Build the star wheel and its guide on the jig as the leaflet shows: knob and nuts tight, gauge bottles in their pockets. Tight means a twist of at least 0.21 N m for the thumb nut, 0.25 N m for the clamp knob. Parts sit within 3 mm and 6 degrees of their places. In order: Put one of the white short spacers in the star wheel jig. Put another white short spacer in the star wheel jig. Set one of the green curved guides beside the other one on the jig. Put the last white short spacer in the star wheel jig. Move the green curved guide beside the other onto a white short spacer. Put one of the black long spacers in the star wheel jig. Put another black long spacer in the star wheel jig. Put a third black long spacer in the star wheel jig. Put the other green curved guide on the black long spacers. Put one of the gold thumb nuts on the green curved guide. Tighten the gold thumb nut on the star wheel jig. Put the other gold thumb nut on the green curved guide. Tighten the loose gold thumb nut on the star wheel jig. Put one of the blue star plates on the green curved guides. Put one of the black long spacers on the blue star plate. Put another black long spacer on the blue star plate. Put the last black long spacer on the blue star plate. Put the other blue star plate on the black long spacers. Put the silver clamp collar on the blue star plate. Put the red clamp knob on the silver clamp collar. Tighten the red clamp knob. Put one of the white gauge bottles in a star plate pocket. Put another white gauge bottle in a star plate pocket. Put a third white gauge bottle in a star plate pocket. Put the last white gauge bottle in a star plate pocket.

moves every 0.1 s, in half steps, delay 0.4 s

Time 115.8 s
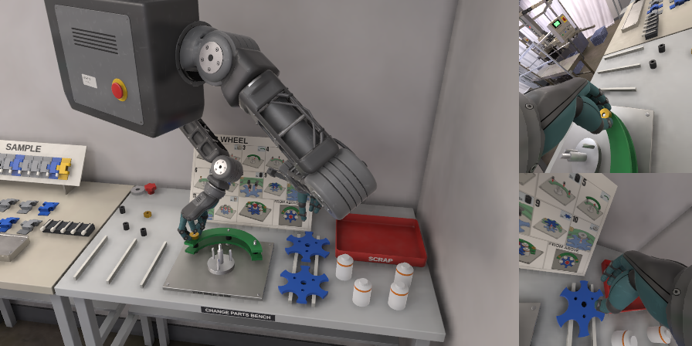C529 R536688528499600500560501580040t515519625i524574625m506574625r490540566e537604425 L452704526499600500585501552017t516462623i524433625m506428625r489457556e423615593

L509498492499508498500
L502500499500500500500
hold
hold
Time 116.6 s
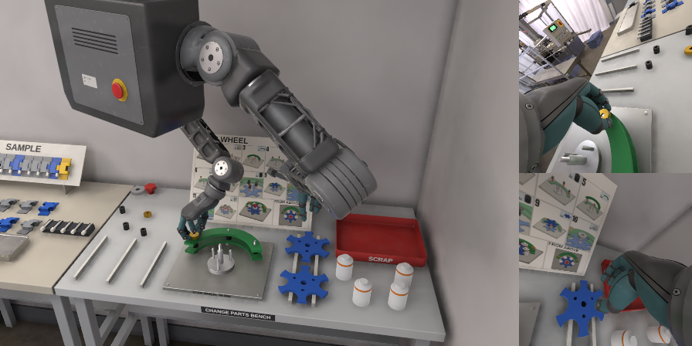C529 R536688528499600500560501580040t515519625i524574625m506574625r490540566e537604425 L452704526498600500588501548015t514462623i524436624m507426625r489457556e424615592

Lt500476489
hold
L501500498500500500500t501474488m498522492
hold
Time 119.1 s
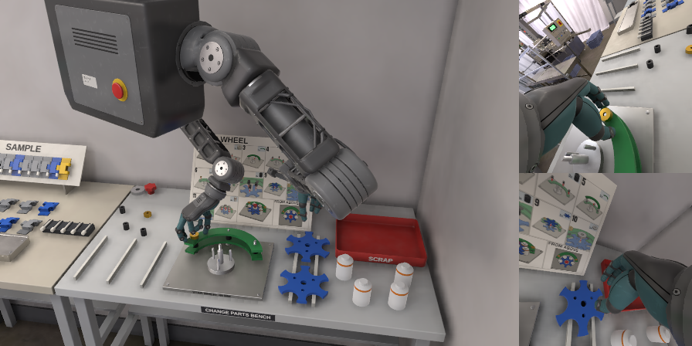C529 R536688528499600500560501580040t515519625i524574625m506574625r490540566e537604425 L453704525499600500588501547049t514480625i524419626m506415625r490459563e425615592

hold
hold
hold
hold
L497498497498500499500
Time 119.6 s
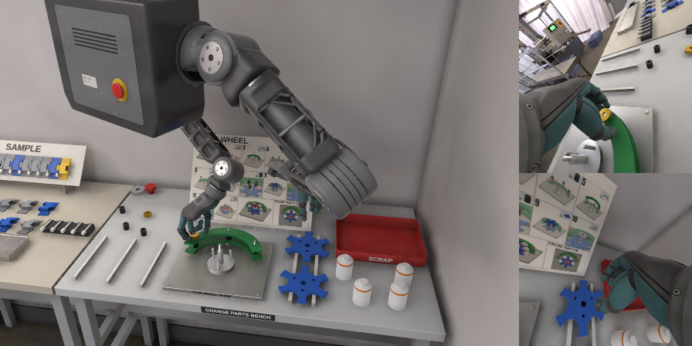C529 R536688528499600500560501580040t515519625i524574625m506574625r490540566e537604425 L453704525499600500588501547041t515481625i524425626m506425625r490460566e425615592

L495494494499496498500
L495496496499468498500
L496498499500438500500
L495500503499424502500
L496500501500422500500e424506531
L498500501500422500500
L495500503498422499500
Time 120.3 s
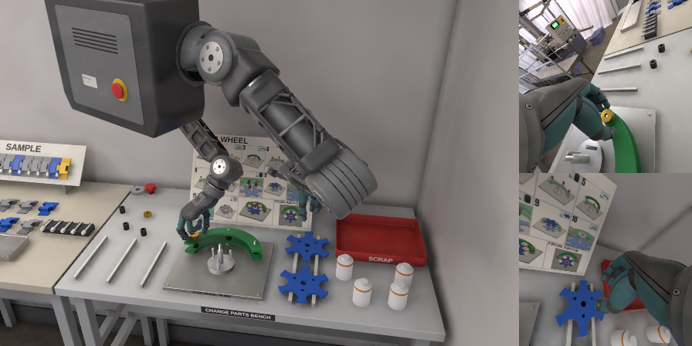C529 R536688527499600500560501580040t515519625i524574625m506574625r490540566e537604425 L452703524500600499583500555040t515481625i524425626m506425625r490460566e422615594

L496500501498422499500
L494500500500420500500
L496500499501420498500
L496500499501422498500
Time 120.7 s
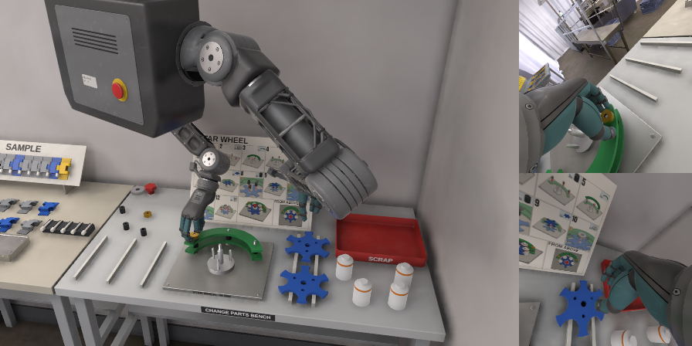C529 R536688528499600500560501580040t515519625i524574625m506574625r490540566e537604425 L451703525499600500541500591040t515481625i524425626m506425625r490460566e406617600

L497500497500422500500
L497500497500422500500t500495500i500505500m500505500
L497504497501422498500
L497506497501426498500t500495500i500506500m500505500
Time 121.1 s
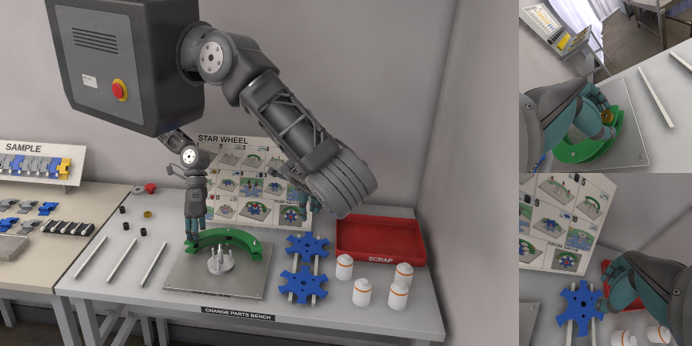C529 R536688528499600500560501580040t515519625i524574625m506574625r490540566e537604425 L450703525500600500476500597040t515481625i524426626m506425625r490460566e382619601

L496506499500452500500t500495500i500506500m501500500
L498504501502482501500t500495500i500506500m500499500
Lt500495500i500500499
Lt500495500
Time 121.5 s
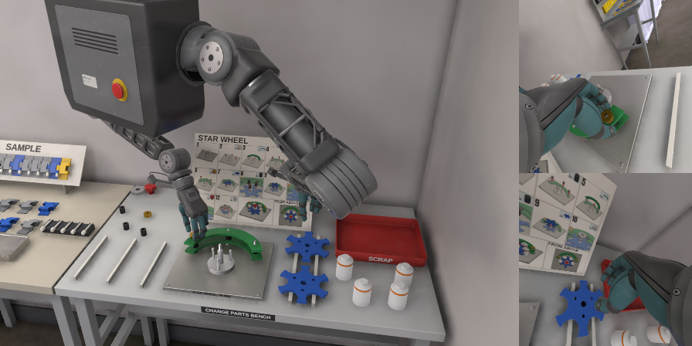C529 R536688528499600500560501580040t515519625i524574625m506574625r490540566e537604425 L450703525500600499428500569032t515477625i524430626m506429626r490460566e362625589

Lt500495500
Lt500495500i499500500
Lt500495500i499500501
Lt500499499m500501499
